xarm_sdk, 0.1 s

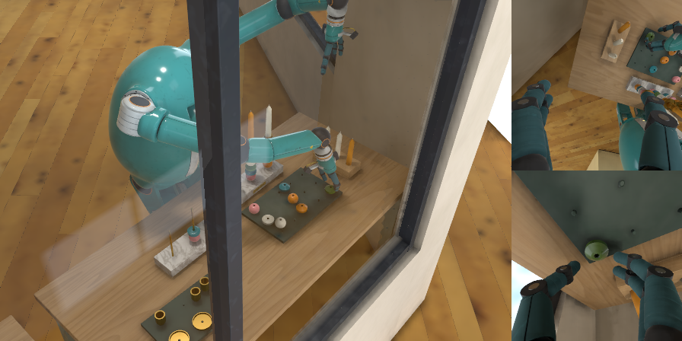R 575 115 65, 19 23 -95, -75 67 1, 47, tips 0 -33 145, 12 32 146, -12 32 147. L 445 367 394, 0 0 -100, 0 -100 0, 126, tips 0 75 145, 12 -74 147, -12 -74 147. Base. Camera 963 -1331 1432, -32 67 -67, 90 44 1
right.set_servo_cartesian([574.7, 115.4, 64.6, 179.6, 17.4, -131.8])
right.set_gripper_position(320)
right.move_thumb(0.0, -32.8, 145.4)
right.move_index(11.5, 31.9, 146.4)
right.move_middle(-11.5, 31.6, 146.7)
left.set_servo_cartesian([445.0, 366.9, 394.2, 179.9, 0.0, 0.0])
left.set_gripper_position(850)
left.move_thumb(0.0, 75.1, 145.4)
left.move_index(11.5, -74.1, 146.5)
left.move_middle(-11.5, -74.1, 146.5)
base.move(0.0, 0.0, 0.0)

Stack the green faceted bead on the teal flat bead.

right.set_servo_cartesian([574.4, 114.4, 54.0, 179.9, 17.1, -132.0])
right.set_gripper_position(324)
right.move_thumb(0.0, -32.2, 145.4)
right.move_index(11.5, 32.0, 146.3)
right.move_middle(-11.5, 31.9, 146.8)
left.set_servo_cartesian([445.1, 366.8, 394.2, 179.9, 0.0, 0.0])
base.move(0.1, 0.0, 0.0)
